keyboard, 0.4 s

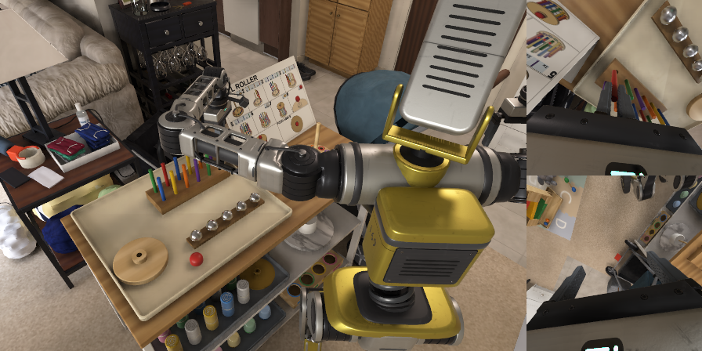R 664 564 760, 0 100 0, -100 0 3, 110. L -139 679 945, 0 100 0, -31 0 -95, 11. Base. Camera 858, 0 67 74, 100 0 0

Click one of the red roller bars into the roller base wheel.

L> d70 r7 w30 e3 x11
